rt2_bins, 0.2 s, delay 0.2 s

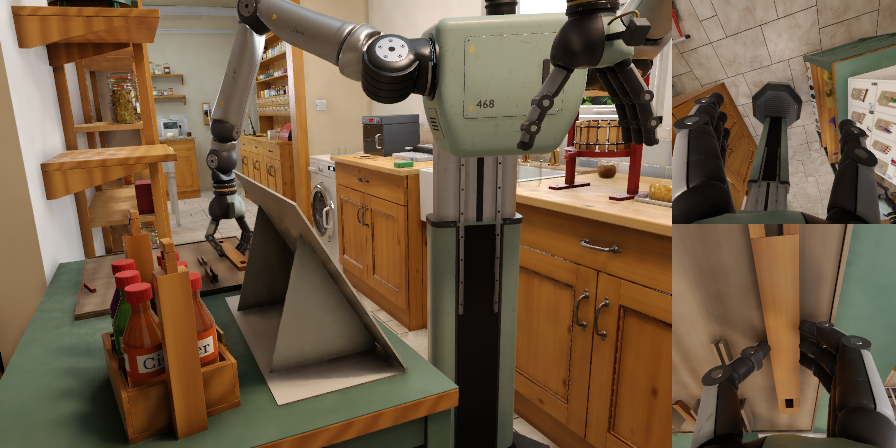R -120 -636 878, 1 0 -100, -42 91 0, 32, tips 0 -25 145, 23 25 146, 0 25 147, -23 24 147. L 484 -41 1175, 0 0 -100, 0 -100 0, 126, tips 0 76 145, 23 -74 147, 0 -74 147, -23 -74 147. Base. Camera 1130 -383 1227, -97 2 -23, 3 100 -5

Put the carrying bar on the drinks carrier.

0 128 128 133 128 128 128 221 128 128 128 128 128 128 128 128 128 128 128 128 128 128 128 128 128 128 0 128 128 128 128 128 128 128 128 128 128 128 128 128 128 128
